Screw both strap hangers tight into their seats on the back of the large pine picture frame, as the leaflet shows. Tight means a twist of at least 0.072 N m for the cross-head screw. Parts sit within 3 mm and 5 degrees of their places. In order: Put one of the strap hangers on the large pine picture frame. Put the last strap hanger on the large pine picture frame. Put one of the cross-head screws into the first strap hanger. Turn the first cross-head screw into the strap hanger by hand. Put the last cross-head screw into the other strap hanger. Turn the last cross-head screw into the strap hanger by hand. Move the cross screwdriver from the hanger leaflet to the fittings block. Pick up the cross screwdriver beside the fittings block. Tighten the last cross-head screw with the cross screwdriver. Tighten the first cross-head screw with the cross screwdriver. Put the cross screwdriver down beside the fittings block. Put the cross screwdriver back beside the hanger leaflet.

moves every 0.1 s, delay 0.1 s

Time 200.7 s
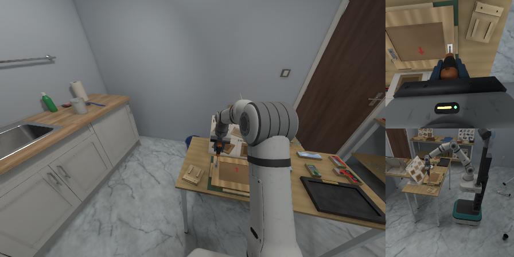C533 R542639398501600501404501528033e545539315

R501504499500528500500
R501504499500528500500
R500504501499528500500
R500504500499528500500
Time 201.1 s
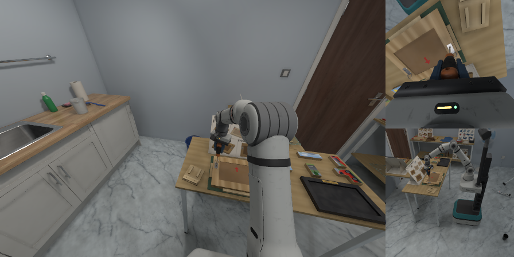C533 R542639398501600500426500567033e545539315

R499504499500528499500
R500504499500528500500
R500504499500528500500
R500504501499529500500
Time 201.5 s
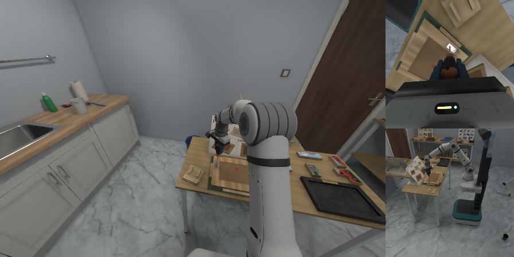C533 R542639398501600500453500588033e545539315

R500504499500528500500
R500504499500528500500
R500504499500528500500
R500504501499528500500
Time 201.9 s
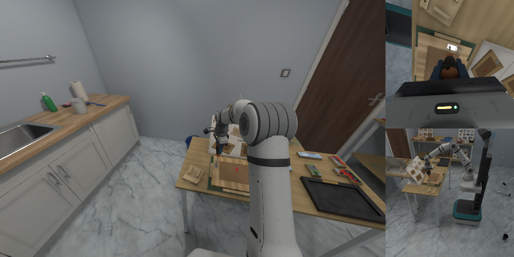C533 R542639398501600500492500600033e545539315

R500504501499528500500
R500504499500528500500
R500504499500528500500
R500504499500528500500
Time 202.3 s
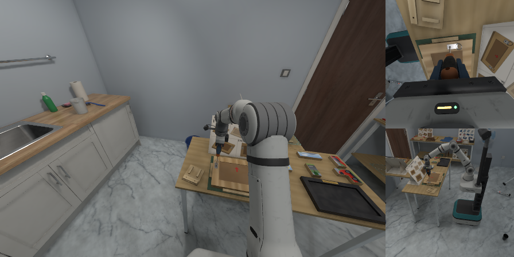C533 R542639398501600499536500593033e545539315

R500504501499528500500
R500501499500521500500
R500499499500509500500
R500498499500500500500
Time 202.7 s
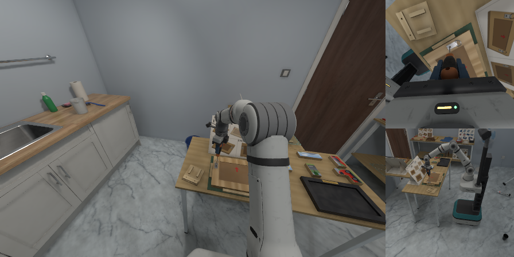C533 R542639397501600499560500580033e545539315

R500498501499496500500
R500499501499496500500
R500498501
R500497500
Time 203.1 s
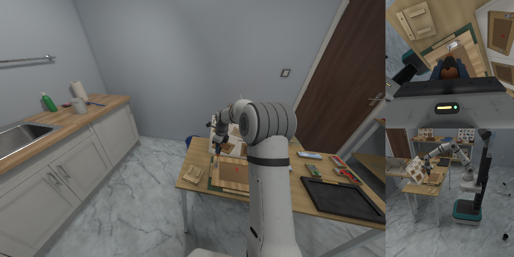C533 R542639398501600498557501582033e545539315

R500497499
R500498499
hold
hold
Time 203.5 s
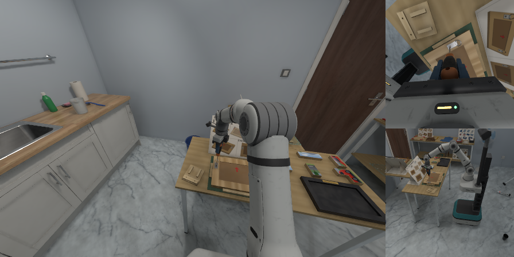C533 R542638398501600498557501582033e545539315

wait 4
R501499498501497500500
R501499498501482500500
R500499500500466500500
R500501500500458500500
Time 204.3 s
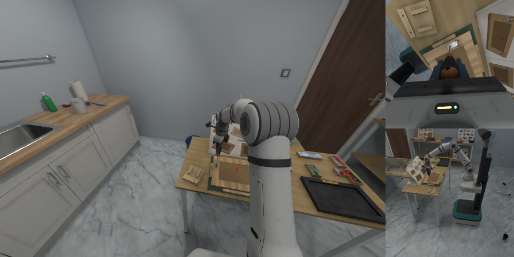C533 R543637397501600499542500591033e545538314

R500501500500456500500
R500499499500456500500
R500499500500456500500
R500500500500456500500
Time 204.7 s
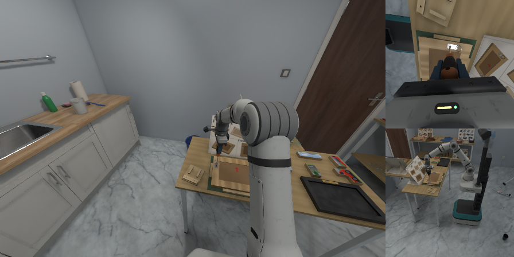C533 R542638398501600500480500598033e545538314

R501500499500456500500
R501500499500456500500
R500500501499456500500
R500500502499456500500
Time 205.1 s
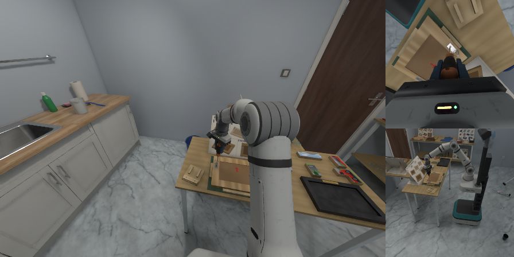C533 R543638398501600501425500567033e545538314

R500500500500456500500
R500499499501456500500
R499499500500455500500
R499500500500455500500
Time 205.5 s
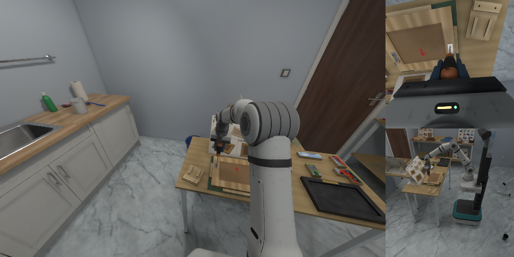C533 R542638398501600501400500509033e545538314

R499500500500456500500
R500499499500456500500
R500499500500456500500
R500499501500456500500
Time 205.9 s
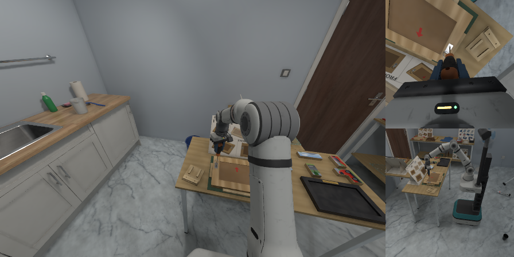C533 R542638398500600501415500447033e545538314

R500499500500459500500
R500499500500474500500
R500500500500490500500
hold
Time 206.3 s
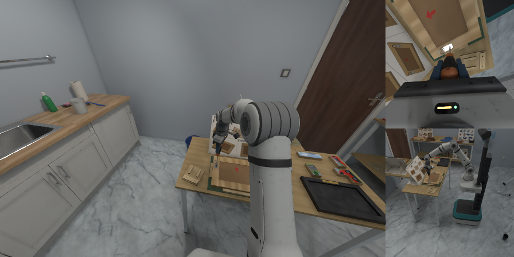C533 R542638398499600501448500414033e545538314

hold
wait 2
R500501500
R500502499
R500503499
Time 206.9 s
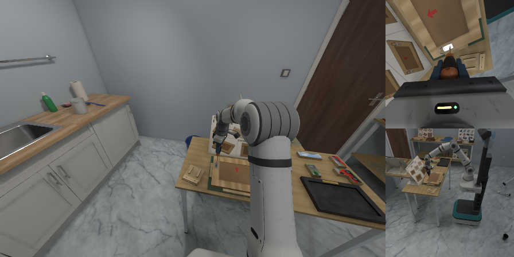C533 R542638398499600501449500414033e545538314

R500502500
R500502500
hold
R500502500
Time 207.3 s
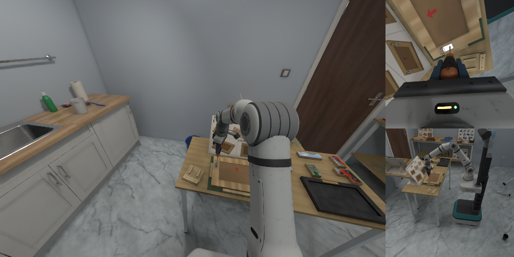C533 R542639398499600501449500414033e545538314

R500502500
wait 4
R500503500
hold
R500504500
R500504500500505500500
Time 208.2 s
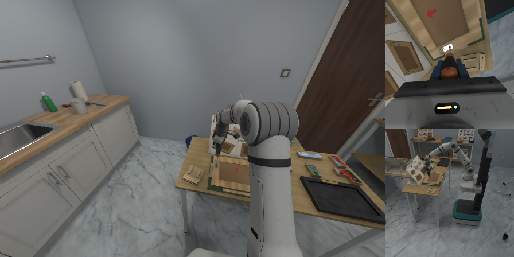C533 R542639398499600501449500414033e545539315

R500504500500516500500
R500504500500525500500
R500504500500528500500
R500504500500528500500
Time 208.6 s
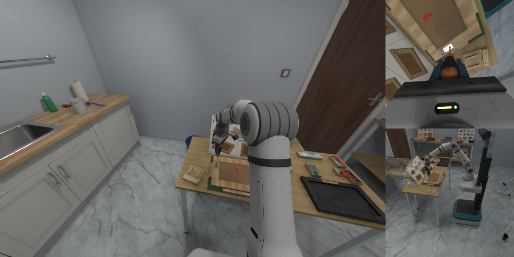C533 R542639398500600501429501429033e545538315

R500504500500528500500
R500504500500528500500
R500504500500528500500
R500504500500528500500
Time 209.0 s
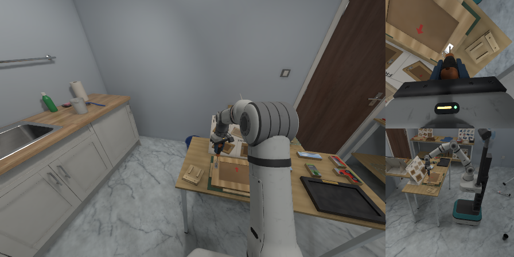C533 R542639398500600502407501462033e545538314

R500504500500528500500
R500504500500528500500
R500504501499528500500
R500504501499528500500
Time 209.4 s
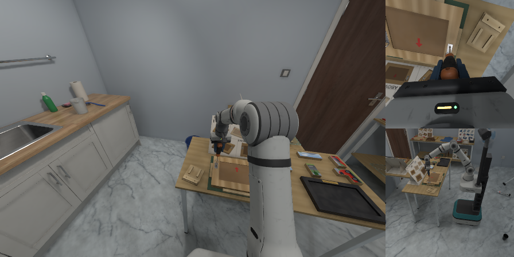C533 R542639398501600501400501507033e545539315

R500504500500528500500
R500504500500528500500
R500504500500528500500
R500504500500528500500
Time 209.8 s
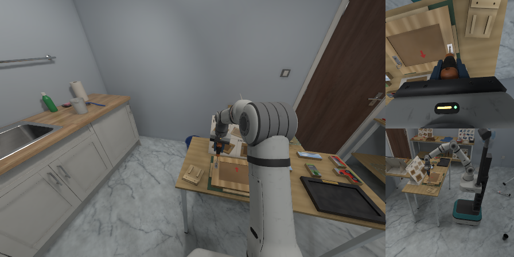C533 R542639398501600500409501540033e545539315

R500504500500528500500
R500504500500528500500
R500504500500528500500
R500504500500528500500
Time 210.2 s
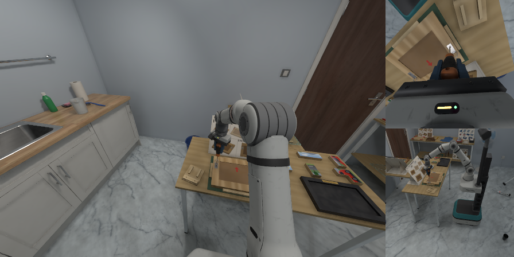C533 R542639398501600500435501576033e545539315

R500504500500529500500
R500504500500529500500
R500504500500528500500
R500504500500528500500
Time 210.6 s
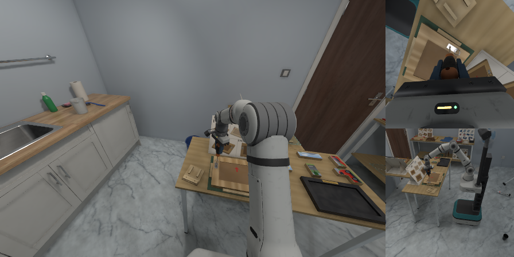C533 R542639398501600500466501594033e545539315

R500504500500528500500
R500504500500528500500
R500504500500528500500
R500504500500528500500
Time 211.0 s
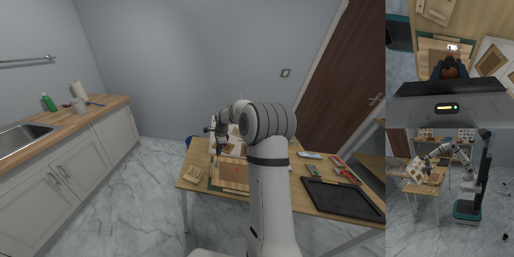C533 R542639398501600499505501600033e545539315

R500504500500528500500
R500504500500528500500
R500504500500528500500
R500501500500521500500
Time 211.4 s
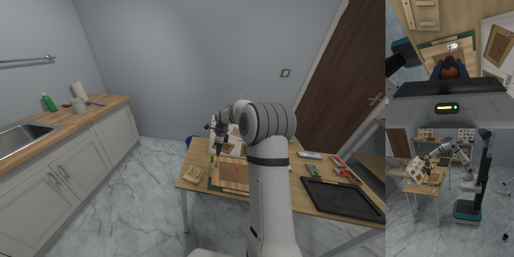C533 R542639398501600499544501590033e545539315

R500499499500509500500
R500498499500499500500
R500498500500496500500
R499498500500496500500
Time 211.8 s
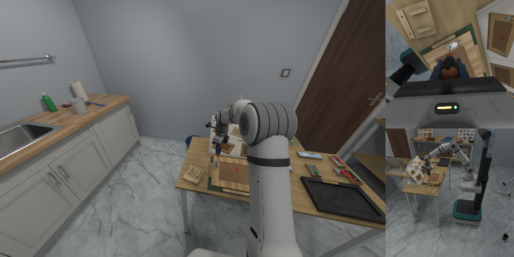C533 R542639398501600499553500585033e545539315

R500498500
R500497499
R500497500
R500498500
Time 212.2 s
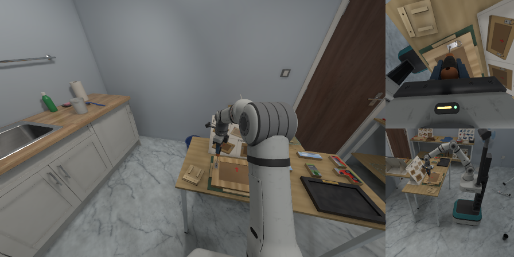C533 R542638397501600499551500586033e545539314

hold
hold
hold
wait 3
R500499500500490500500
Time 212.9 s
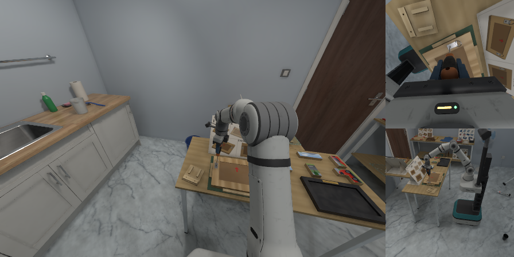C533 R542638398501600499551500586033e545538314

R500499500500473500500
R500499500500461500500
R500500499500457500500
R501500499500456500500
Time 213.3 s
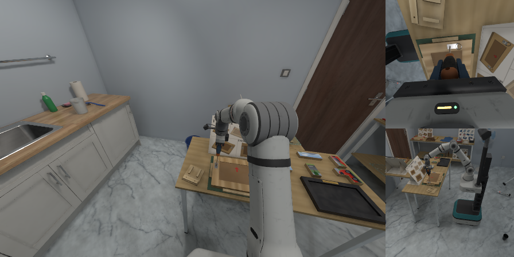C533 R542638398501600500497500600033e545538314

R501500499500456500500
R500500501499456500500
R500500501499456500500
R500500500500456500500
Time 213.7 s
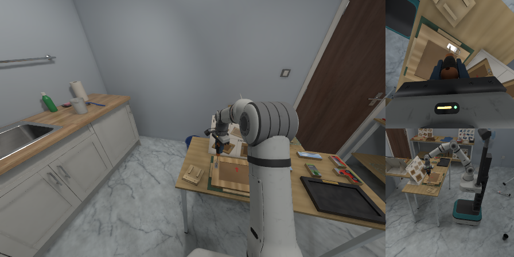C533 R542638398501600500444501583033e545538314

R500499500500456500500
R500499500500456500500
R500500500500456500500
R500500500500456500500
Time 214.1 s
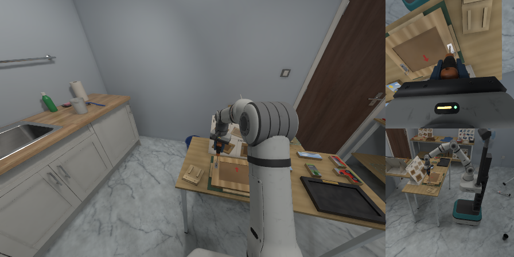C533 R542638398501600501406501533033e545538314

R500499499500456500500
R499500499500455500500
R499500499500455500500
R500499499500456500500
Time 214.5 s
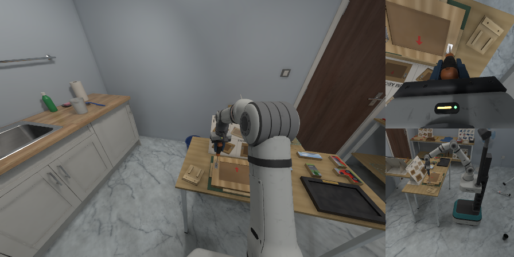C533 R542638398500600501405501469033e545538314

R500499499500456500500
R500500500500456500500
R500500500500456500500
R500500500500466500500
